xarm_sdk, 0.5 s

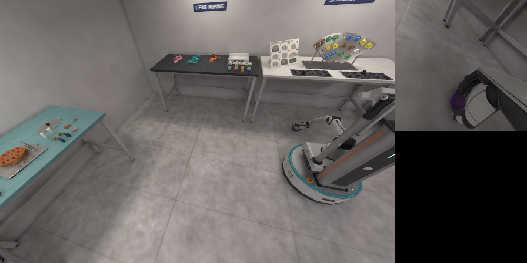R 780 -4 30, -1 0 -100, 65 76 0, 41, tips 21 36 176, 34 99 178, 9 98 177, -14 57 89, -30 57 80. Base. Camera -976 1048 1618, 65 21 -73, 25 -97 -6
arm.set_servo_cartesian([780.0, -4.3, 30.2, -179.9, -0.3, 139.7])
arm.set_gripper_position(258)
arm.move_thumb(21.1, 35.6, 176.0)
arm.move_index(34.2, 98.8, 177.7)
arm.move_middle(9.0, 97.8, 177.3)
arm.move_ring(-13.8, 57.2, 88.5)
arm.move_little(-30.0, 56.6, 79.6)
base.move(0.0, 0.0, 0.0)

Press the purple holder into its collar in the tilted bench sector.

arm.set_servo_cartesian([772.9, -4.6, 74.5, -179.8, -0.3, 139.7])
arm.set_gripper_position(165)
arm.move_thumb(24.4, 71.7, 164.3)
arm.move_index(31.7, 80.0, 172.6)
arm.move_middle(7.8, 79.9, 171.3)
arm.move_ring(-14.6, 58.9, 80.7)
arm.move_little(-29.9, 58.7, 73.3)
